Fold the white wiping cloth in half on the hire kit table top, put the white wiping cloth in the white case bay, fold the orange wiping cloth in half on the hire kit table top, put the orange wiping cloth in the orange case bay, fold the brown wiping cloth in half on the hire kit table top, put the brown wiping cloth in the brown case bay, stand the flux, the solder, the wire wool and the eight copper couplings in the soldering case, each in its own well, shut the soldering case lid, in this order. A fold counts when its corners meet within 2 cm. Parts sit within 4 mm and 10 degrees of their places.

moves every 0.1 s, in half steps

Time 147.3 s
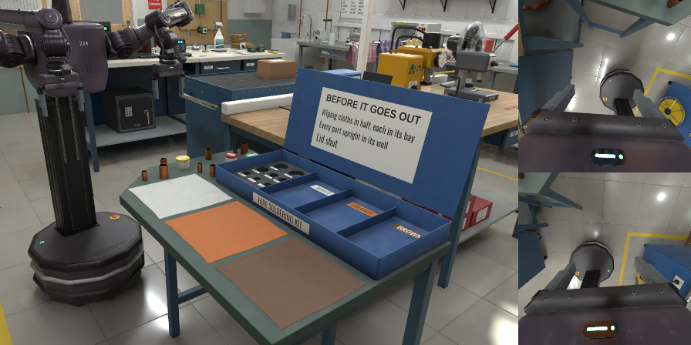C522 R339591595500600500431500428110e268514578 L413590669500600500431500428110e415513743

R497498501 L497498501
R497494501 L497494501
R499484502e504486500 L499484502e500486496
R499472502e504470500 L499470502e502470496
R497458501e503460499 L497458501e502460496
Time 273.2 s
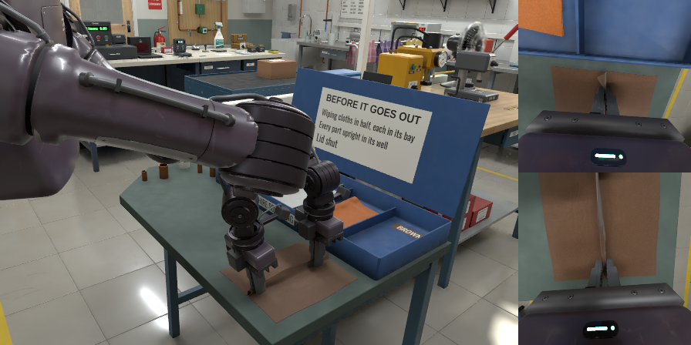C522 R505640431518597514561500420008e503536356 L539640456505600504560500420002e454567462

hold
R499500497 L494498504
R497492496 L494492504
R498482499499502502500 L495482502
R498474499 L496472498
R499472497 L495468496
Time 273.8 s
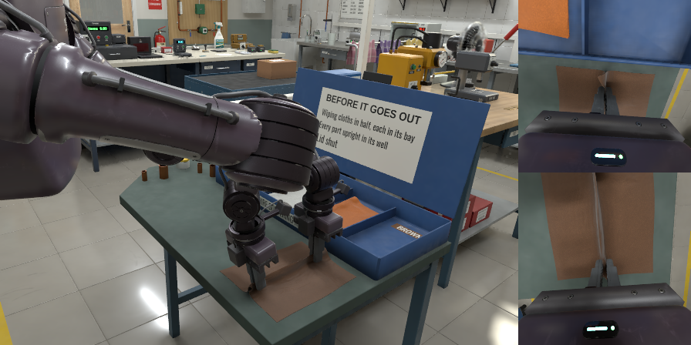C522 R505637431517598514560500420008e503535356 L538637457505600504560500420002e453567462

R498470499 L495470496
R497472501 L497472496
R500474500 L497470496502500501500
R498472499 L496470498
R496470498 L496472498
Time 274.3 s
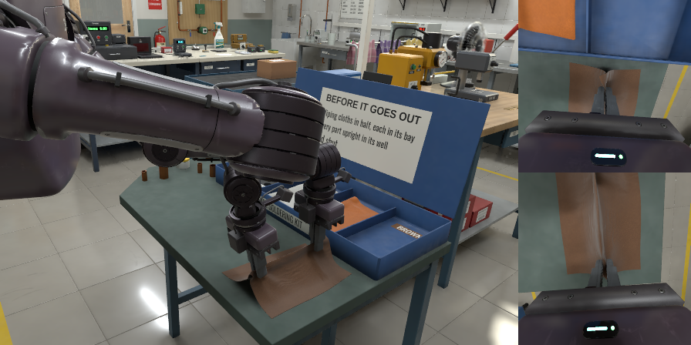C522 R505629431517598514560501420008e505531355 L538629456505600505560501420002e453568459

R500470496e504480500 L497470496
R502468496 L500468496
R502468496 L500468496
R500470496 L501470494
R503472495 L501474494
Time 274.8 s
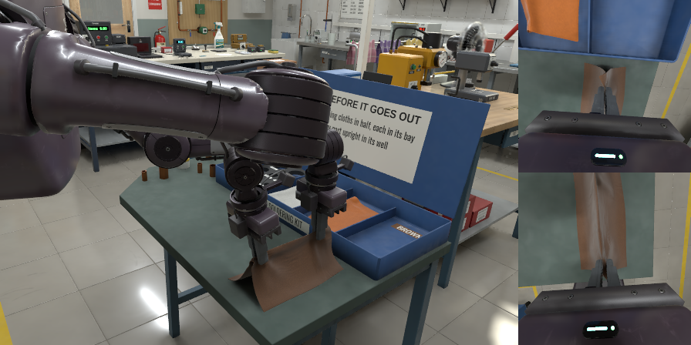C522 R505621430517598514560501420008e506526353 L539622456505600505560501420002e455567455

R503474493 L501476494e503498488
R503478493 L501478494e502498490
R503482488 L502482490e509492495
R505486485 L506484487e513488500
R508486484 L510486485e515486501
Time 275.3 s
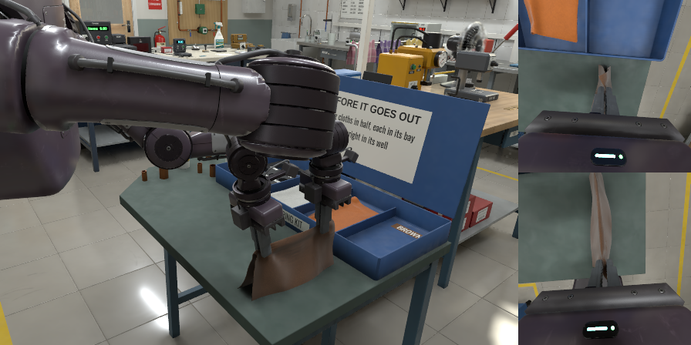C522 R507615428517598514560500420008e507523350 L540617454505600505560501420002e456566451

R512486479 L512486479e516484503
R516488476 L514488476e516482503
R518490475 L515488474e518480504
R516492476 L515490474499500497500e522476506
R514494480 L511492476
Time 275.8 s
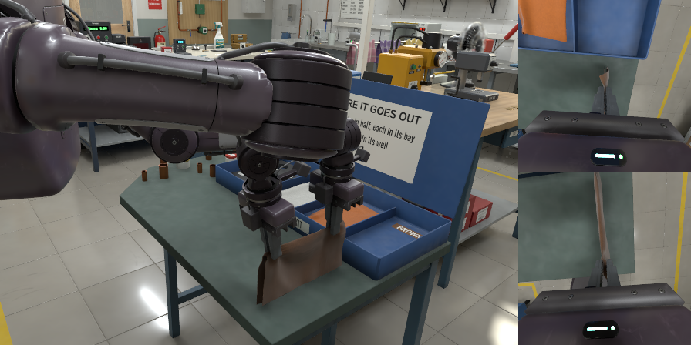C522 R511612422517598514560501420008e508521343 L545614447505600505560501420002e460562451

R510496485 L507494486
L502494492500500500500
R499498497
hold
hold
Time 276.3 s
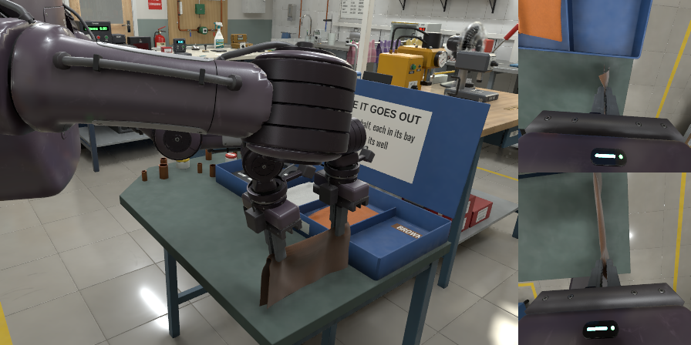C522 R513612420517598514560501420008e508521341 L546613445505600505560501420002e461561450

hold
hold
hold
R496502503498500499500 L496502500498500499500
R493506506497500496500 L494506504
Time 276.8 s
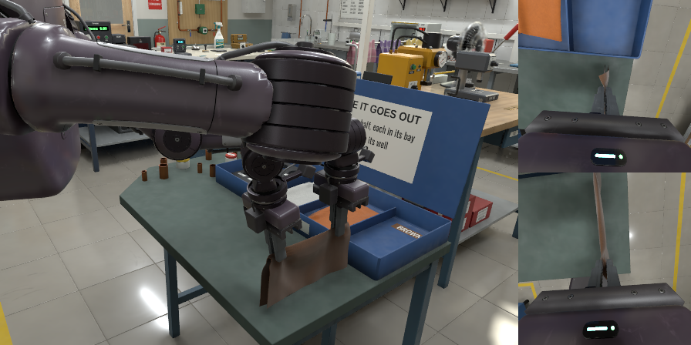C522 R513612420518598513560500420008e508521342 L546614445505600504560500420002e461561451

R489512510497500496500 L492510507496500498500
R488514512495500496500 L491512509495500496500
R488516512495500496500 L489514510495500496500
R488516512495500496500 L486512511495500496500
R487514514495500496500 L487512514495500497500
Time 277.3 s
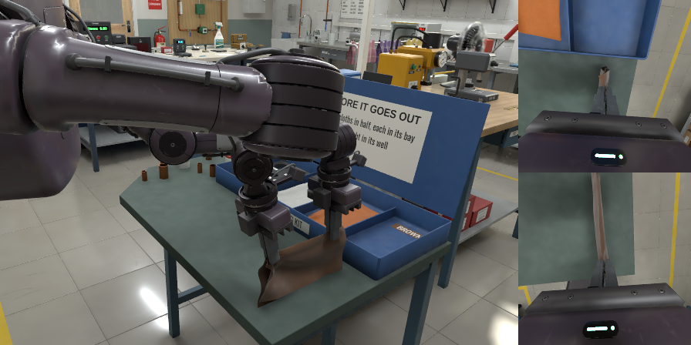C522 R510617423521597509560495420002e507523349 L544618448508600501560495420002e458565453

R486512516 L487512514495500497500
R486514516496500498500 L487512514495500496500
R486514516495500497500 L485512513495500496500
R486514516495500496500 L484514515
R489514515495500496500 L487512514497500496500
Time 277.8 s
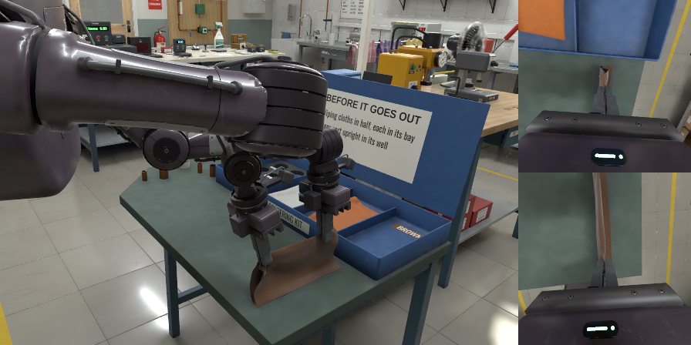C522 R507621428524597505560490420002e505526358 L541622452511599496560490421002e454568455

R488516512495500496500e489504532 L486514511495500496500
R488516512497500496500 L486514511495500496500
R488514512497500496500 L486514511495502497500
R488514512495500497500 L488514512495502497500
R490516513495500496500 L488514512495500496500
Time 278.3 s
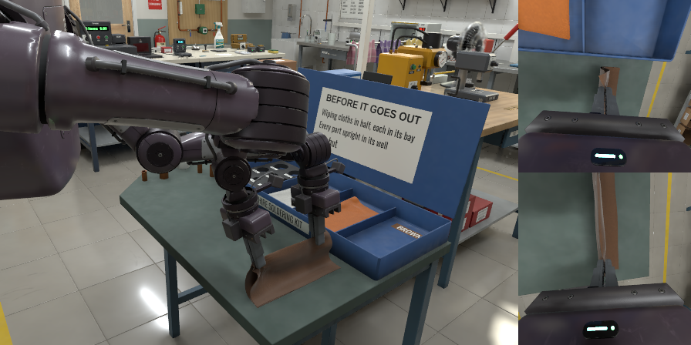C522 R504625432527596501559484421002e502528366 L538626456514599492559485421002e449571458

R488516512497500496500 L488514512
R488516512497500496500 L488514512496500498500
R488516512497500496500 L488514512496500498500
R488516512496500498500 L488514512497500496500
R486514511496500498500 L489512510497500496500
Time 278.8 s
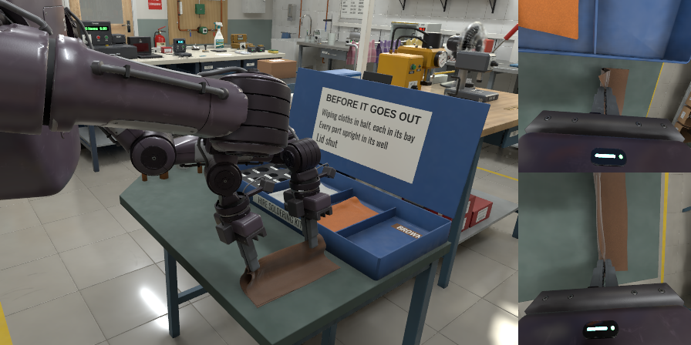C522 R501630436530596498559480422002e497531373 L535631460517598489559481421002e445574461

R486514511497500496500 L488514512496500498500
R488514512 L489514510496500498500
R488514512498500499500 L487514509
R488514512496500498500 L486512511499500497500
R488514512 L488512512497500496500
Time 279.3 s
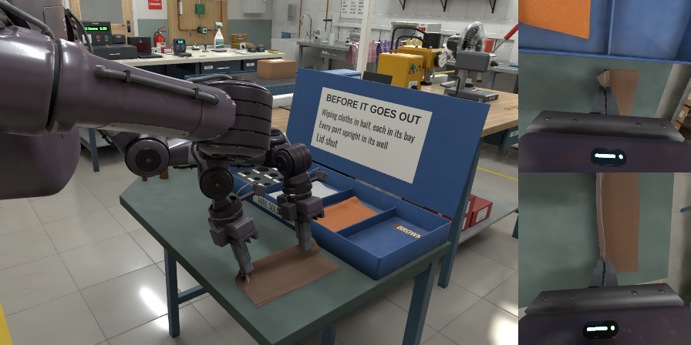C522 R498635440531595495558477422002e492535380 L532635463519597486558478422002e441576464

R488514512499500497500 L488510512
R489512508e484520510 L489508508
R494508504e489520504 L493506506
R496506500500500500500e492512503
R496504498
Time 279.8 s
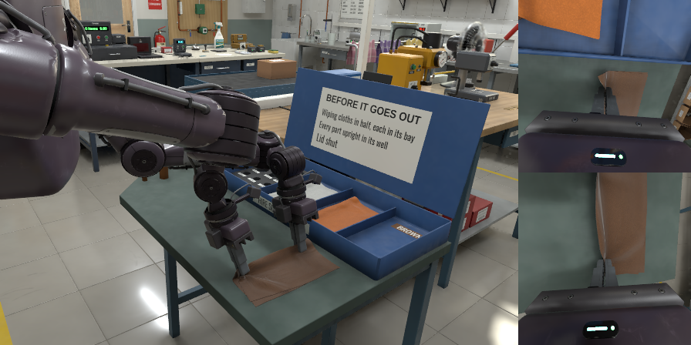C522 R496637442533594495558475422002e489538382 L530638466520597485558476422002e439576466

hold
L498498499498500499500
hold
hold
hold
hold
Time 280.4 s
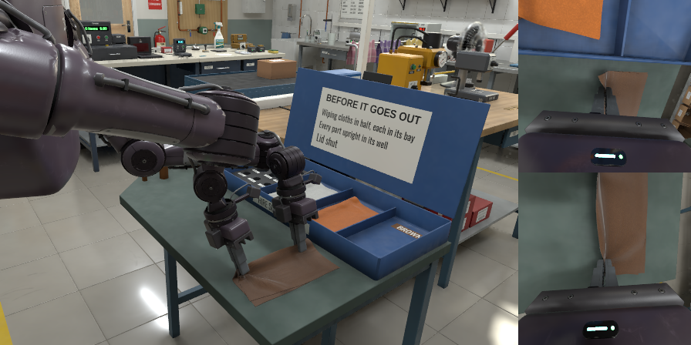C522 R496637442533594495558475422002e489538382 L530638466520597484558476422002e439576466

L500496496
hold
L500498496
hold
hold
hold
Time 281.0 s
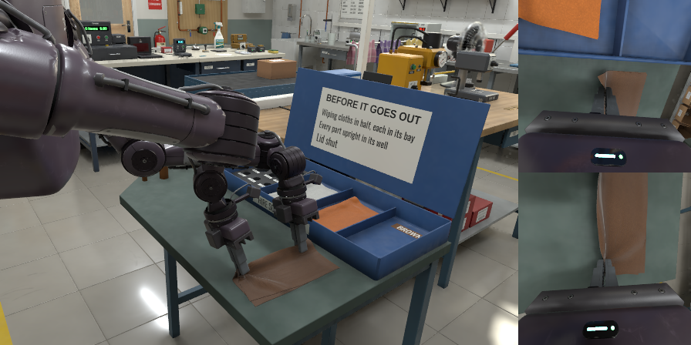C522 R496637442533594495558475422002e489538382 L531638466520597484558476422002e439576466

R499498497500500500500
hold
hold
hold
R499498497
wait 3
R497502496500500500514 L498498499500500500514
R496504494499500502508 L498498499500500500508
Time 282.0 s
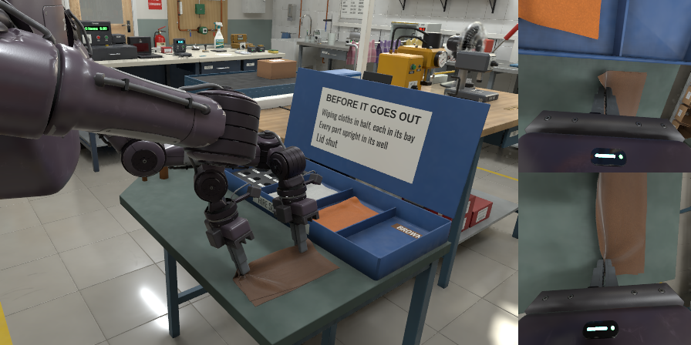C522 R497637442533594495558475422002e489538382 L531638466520597484558476422002e439576466

R496504494 L498496499
R496504494499500502514 L496496500501498498514
R495502496 L496496500
R497498496499500502511 L497496501502500501508
L497494501
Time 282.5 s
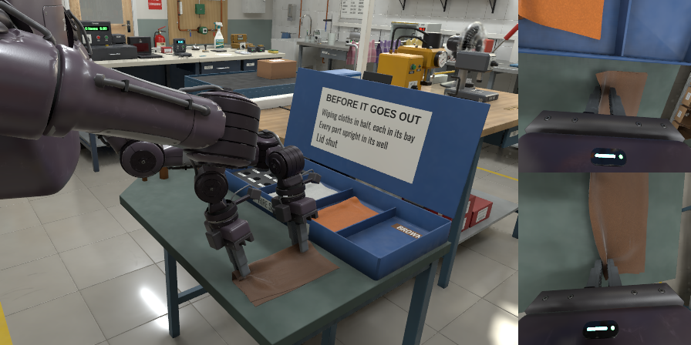C522 R496638442531595494559476423014e489539382 L530637466520597485559476423016e438577466

R498496499502500501518 L496494500502500501516
R497496501 L495494502502500501500
R496494503504500502504 L495492502504500502513
R496492503505500504500 L495490502505500503500
R497488501506500505500 L496488500506500505500
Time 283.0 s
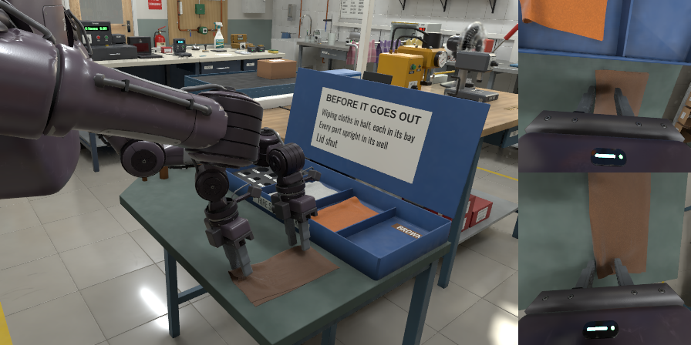C522 R496637443529595496559479422036e490538381 L530636468519597488559479422036e438577465

R498484499508500506500 L498484499508500506500
R498480499510500507500 L499478497510500507500
R498476499514500509500 L498474499513500510500
R496472498515500510500 L499472497513500510500e524492474
R499476497512500508500 L498476495512500508500e515496472
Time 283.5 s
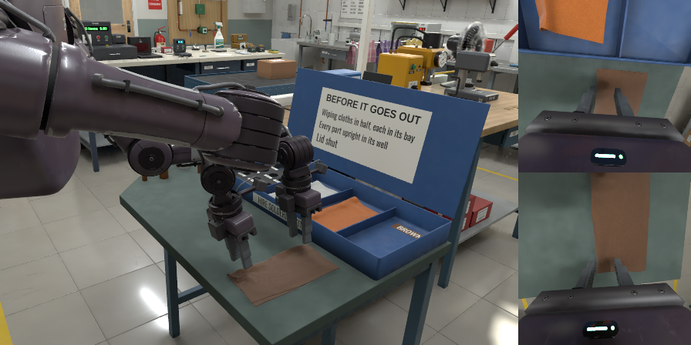C522 R495631443522597507560491421036e496536372 L530631468511599497560491421036e443575461

R499480497508500506500 L496480494510500507500e512496484
L496486498
R498496499501500503500
hold
hold
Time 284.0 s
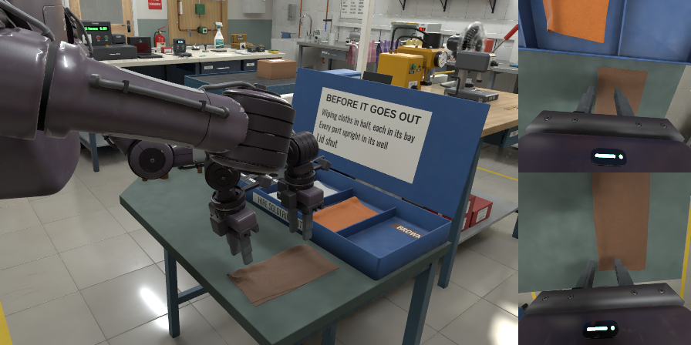C522 R495629443519598510560497420036e498535369 L529628468508600502560497420036e445575458

R497504496 L498504499
R497510496501500498500 L496510498
R499514497 L496516498
R498518499503500499500 L498520499502500501500
R498520499503500499500 L498522499
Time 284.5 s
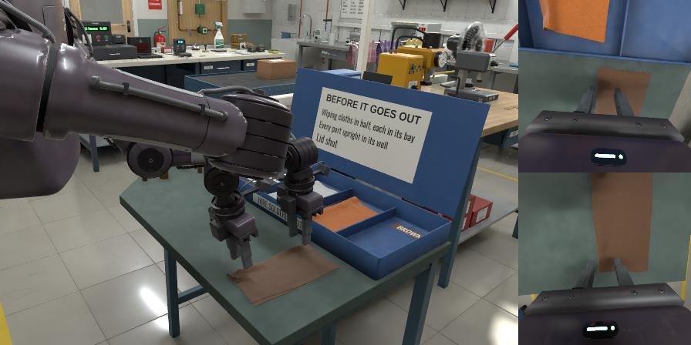C522 R495632443520597511560497420036e498537369 L529632468507600502560497420036e444575461

R499522497503502499500 L498522499503500499500
R496522498 L497522501
R498520499502500496500 L497522501
R498514499 L498518499
R498510499503500499500 L498512499501500498500
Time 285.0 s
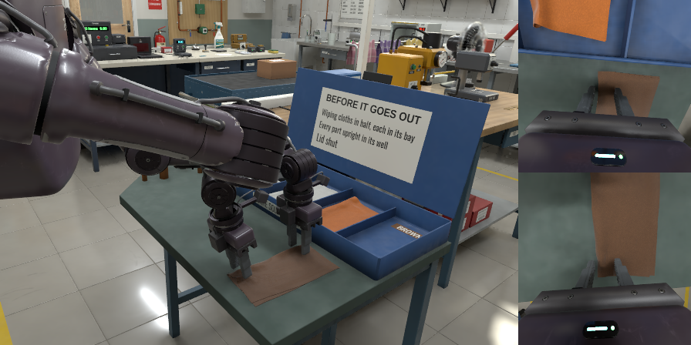C522 R495638443521597512560497420036e496540369 L529639468508600503560498420036e442575464

R501506498502500501500 L498506499
hold
R499498497
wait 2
R498500499
R498502499 L499502497
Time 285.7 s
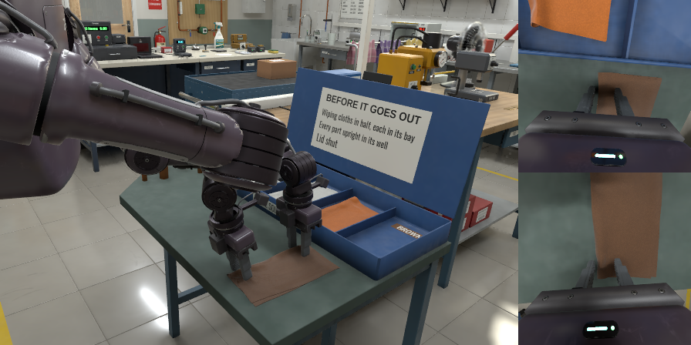C522 R495639444521597513560498420036e496541369 L529640468508600504560498420036e442575465

R499504497 L499504497
R501502498 L498504499
R501502498
R501504498
hold
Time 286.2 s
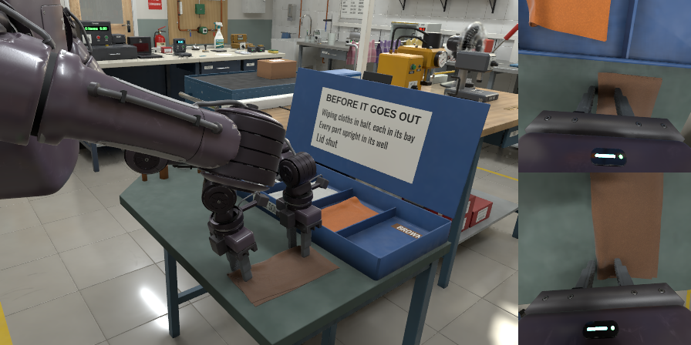C522 R495640444521597513560497420036e496541369 L530640468508600503560498420036e442574466

L498504499
hold
L498504499502500501500
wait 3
R501502498500500500496 L499502497502500501496
R502502496 L500502496
R503502495502500501492 L501502494500500500492
R503502495
